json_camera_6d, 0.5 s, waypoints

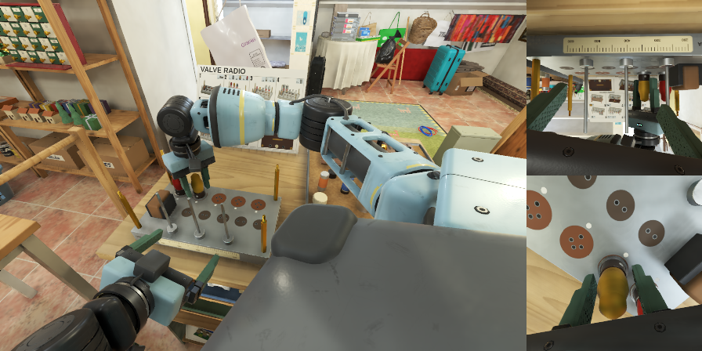R -180 34 601, 0 77 64, -76 41 -49, 44. L -146 137 408, 21 -21 96, -92 -37 12, 110. Base. Head -55 40. Camera 1321, 0 -77 -64
{"right": {"position": [-0.180, 0.034, 0.601], "rotation": [0.645, 0.485, -0.590, -0.764, 0.415, -0.494], "gripper": 0.044}, "left": {"position": [-0.146, 0.137, 0.408], "rotation": [-0.325, 0.907, 0.269, -0.923, -0.366, 0.120], "gripper": 0.110}, "base": [0.000, 0.000, 0.000], "head": [-0.960, 0.697]}

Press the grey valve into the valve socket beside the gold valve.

{"right": {"position": [-0.180, 0.021, 0.591], "rotation": [0.645, 0.488, -0.588, -0.764, 0.416, -0.493], "gripper": 0.044}, "left": {"position": [-0.146, 0.137, 0.407], "rotation": [-0.325, 0.907, 0.270, -0.923, -0.366, 0.120], "gripper": 0.110}, "base": [0.000, 0.000, 0.000], "head": [-0.958, 0.697]}
